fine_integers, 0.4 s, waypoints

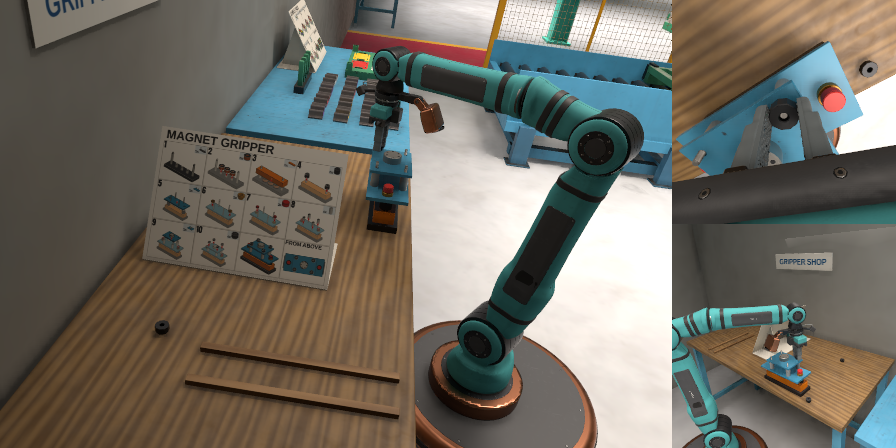R 387 -317 168, 0 0 -100, -46 -89 0, 26. Base. Camera 623 1075 745, -9 -85 -52, -99 4 11
38724,-31706,16833,30477,-7482,46,2551,0,0,0

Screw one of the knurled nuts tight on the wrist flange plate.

38659,-31733,16796,31006,5052,29,3651,-3,18,1
